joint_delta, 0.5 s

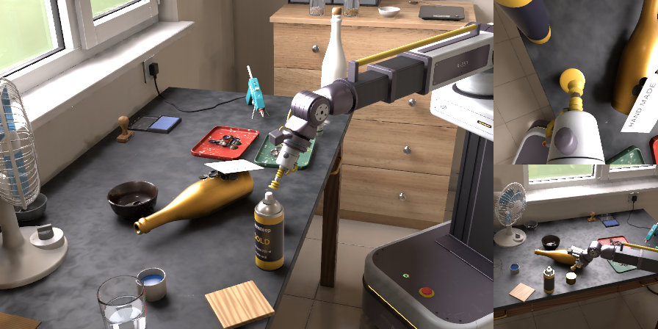R joints -10 89 99 99 1 -56 148, 823 134 98, 54 10 -83, 58 -77 28, 40. Torso joints 530. Camera 1363 1081 716, -40 -80 -46, -89 46 -3

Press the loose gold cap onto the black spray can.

R499506534534495285502500
